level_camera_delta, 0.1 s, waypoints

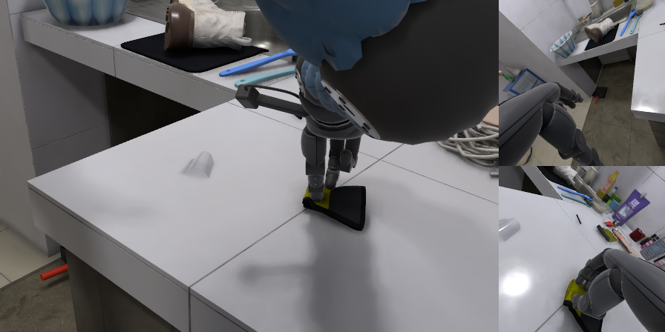R 106 383 652, 1 100 1, 31 -1 95, 16, tips 17 32 123, 25 65 124, 6 64 123, -13 40 64. L -381 223 616, 0 100 0, 7 0 -100, 96, tips 17 13 122, 29 -106 123, 6 -107 125, -18 -107 121. Camera 409, 2 48 88, 100 -4 0

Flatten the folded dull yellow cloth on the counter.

R500503498499500500497t500501500i500498499m500499500r500500497 L500500500500500500500
